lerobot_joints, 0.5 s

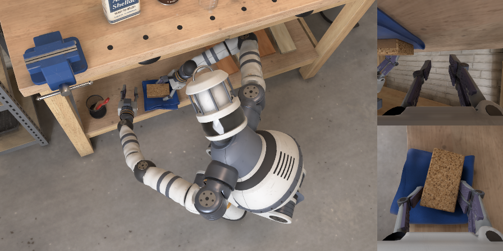R joints 119 73 78 114 60 36 12, 523 -272 30, 44 28 -86, 64 -76 8, 78. L joints 115 -2 77 44 1 -17 -105, 656 -184 77, 35 -87 -35, 93 38 0, 40. Torso joints 6. Camera 210 491 1664, 7 -37 -93, -92 -39 8
{"right_j1.pos": 118.9, "right_j2.pos": 72.8, "right_j3.pos": 78.4, "right_j4.pos": 114.1, "right_j5.pos": 60.0, "right_j6.pos": 36.1, "right_j7.pos": 11.8, "right_grip.pos": 65, "left_j1.pos": 115.2, "left_j2.pos": -1.7, "left_j3.pos": 77.4, "left_j4.pos": 43.9, "left_j5.pos": 0.6, "left_j6.pos": -17.0, "left_j7.pos": -105.4, "left_grip.pos": 33, "t1.pos": 6.0}

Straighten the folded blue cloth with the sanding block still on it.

{"right_j1.pos": 120.9, "right_j2.pos": 71.9, "right_j3.pos": 77.0, "right_j4.pos": 111.5, "right_j5.pos": 69.1, "right_j6.pos": 35.9, "right_j7.pos": -0.6, "right_grip.pos": 65, "left_j1.pos": 115.2, "left_j2.pos": -1.7, "left_j3.pos": 77.3, "left_j4.pos": 43.8, "left_j5.pos": 0.6, "left_j6.pos": -17.1, "left_j7.pos": -105.4, "left_grip.pos": 33, "t1.pos": 6.0}
